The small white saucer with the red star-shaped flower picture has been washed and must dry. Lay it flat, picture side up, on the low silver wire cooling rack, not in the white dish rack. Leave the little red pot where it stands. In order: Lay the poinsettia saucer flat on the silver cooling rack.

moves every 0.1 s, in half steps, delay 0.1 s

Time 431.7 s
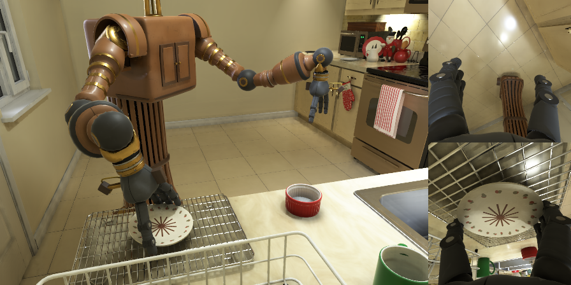C523 R466608380531595502508495600126t500424645i523576645m500578645r477574646e402567450 L602600547500600500447500415126t500576645i523426647m500426647r477426647e533571589

R498506501499500498500
R498506501t500508503i500495502m500489504r500499500
hold
R501502502
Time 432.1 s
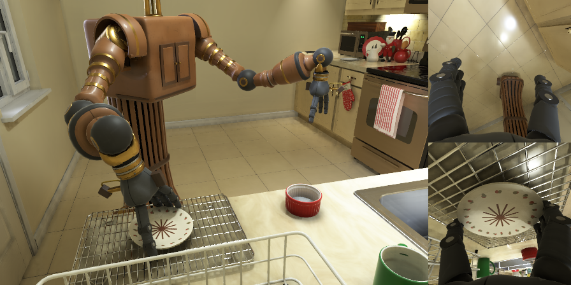C523 R465610380532595502508495600126t500424644i523576645m500578645r477573646e401568450 L602601547500600500447500415126t500576645i523426647m500426647r477426647e533571589

R501502502
R501502502
R500498500m500490504r500498501
hold
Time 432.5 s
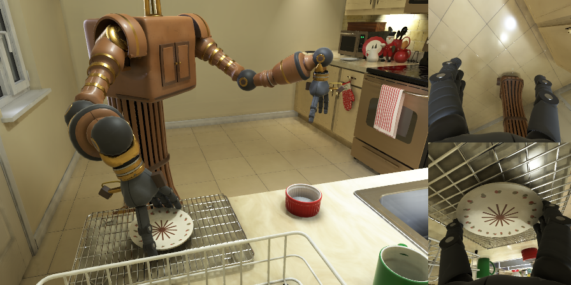C523 R466610380532595502508496600126t500423644i523576645m500577645r477573646e401568451 L602600547500600500447500415126t500576645i523426647m500426647r477426647e533571589

hold
hold
hold
hold
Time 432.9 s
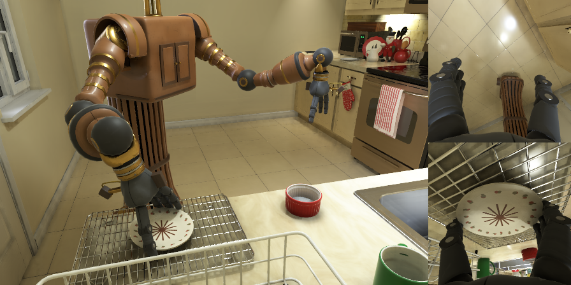C523 R466610380532595502508495600126t500423644i523576645m500577645r477573646e401568450 L602601547500600500447500415126t500576645i523426647m500426647r477426647e533571589

Rt500504502i500498501m500495502r500499500
Rt500501500i500501500m500500501r500501500
Rt500499499i500502499m500502499r500502500
Rt500499499
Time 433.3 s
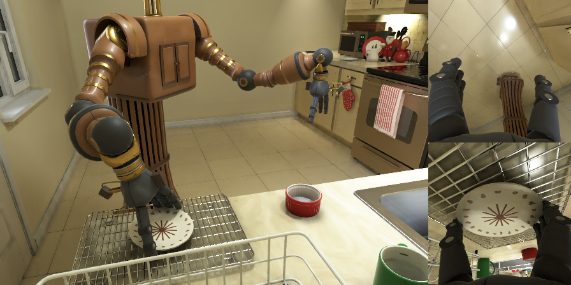C523 R466610380532595502508495600126t500423644i523577645m500578645r477573646e402568450 L602601547500600500447500415126t500576645i523426647m500426647r477426647e533571589

hold
hold
Rt500499500i500499501m500499501r500503499
hold
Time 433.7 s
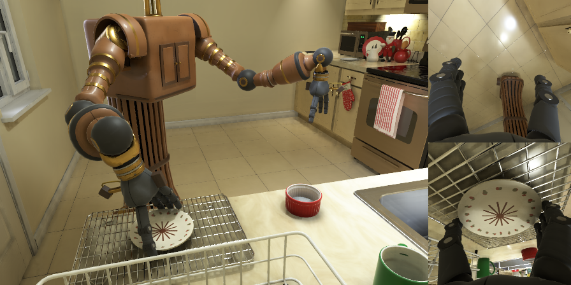C523 R466610380532595502508495600126t500422643i523578644m500579644r477575646e402568450 L602601547500600500447500415126t500576645i523426647m500426647r477426647e533571589

Ri500499500
Rm500499500r500501499
Rt500498499i500502499m500501499r500503498
hold
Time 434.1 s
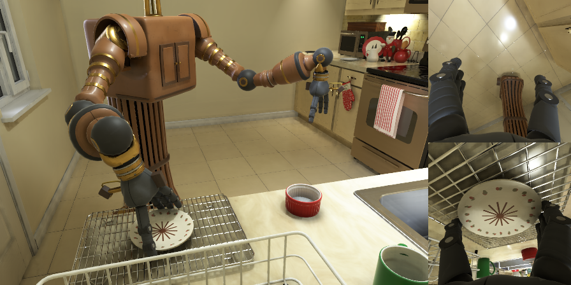C523 R466610380532595502508495600126t500421643i523577645m500578645r477577645e402568450 L602601547500600500447500415126t500576645i523426647m500426647r477426647e533571589

Ri500502499
hold
hold
hold
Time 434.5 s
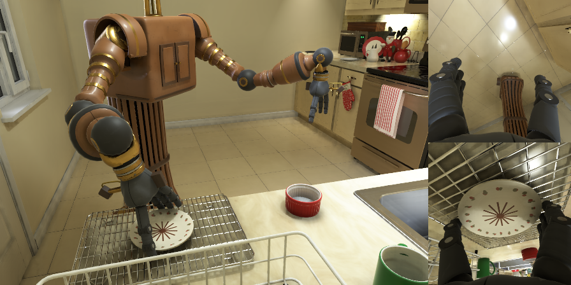C523 R466610380532595502508495600126t500420642i523579644m500579644r477580644e402568450 L602601547500600500447500415126t500576645i523426647m500426647r477426647e533571589

hold
hold
hold
hold
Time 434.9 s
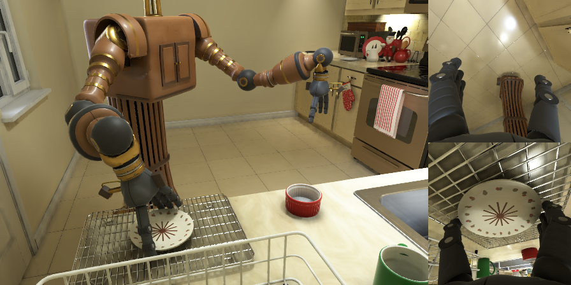C523 R466610380532595502508495600126t500420642i523579644m500579644r477580644e402568450 L602601547500600500447500415126t500576645i523426647m500426647r477426647e533571589

Rt500496497i500504497m500504497r500503497
hold
Rr500503498
Ri500502499
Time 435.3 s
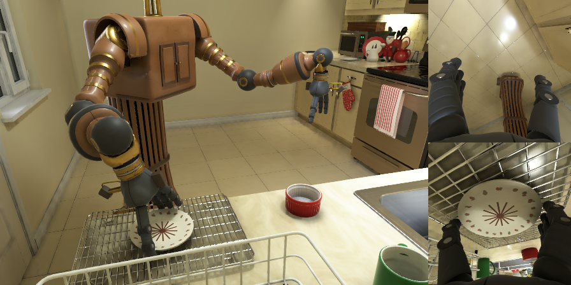C523 R466610380532595502508495600126t500418641i523582642m500582642r477581642e402568450 L602601547500600500447500415126t500576645i523426647m500426647r477426647e533571589

Rt500493495i500506496m500506496r500507496
hold
hold
hold
